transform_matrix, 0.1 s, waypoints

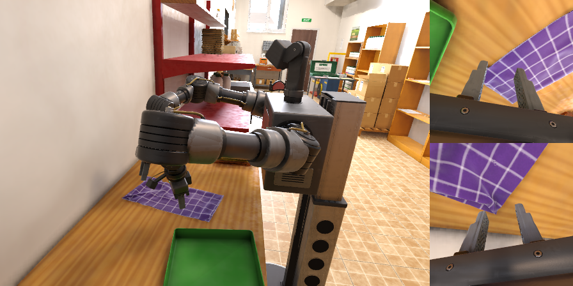R 601 45 907, 19 18 -96, -50 86 6, 40. L 413 184 901, -3 -28 -96, 49 -84 23, 40. Base. Camera 224 930 1414, 10 -93 -36, -99 -12 4
right matrix: -0.844 -0.501 0.194 0.601 -0.471 0.864 0.181 0.045 -0.258 0.061 -0.964 0.907; gripper: 0.040
left matrix: 0.873 0.486 -0.031 0.413 0.460 -0.844 -0.278 0.184 -0.161 0.228 -0.960 0.901; gripper: 0.040
base: 0.000 0.000 0.000

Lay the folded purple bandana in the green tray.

right matrix: -0.603 -0.788 0.126 0.547 -0.761 0.615 0.205 -0.013 -0.239 0.027 -0.971 0.899; gripper: 0.050
left matrix: 0.647 0.761 -0.034 0.450 0.728 -0.631 -0.266 0.166 -0.225 0.147 -0.963 0.893; gripper: 0.050
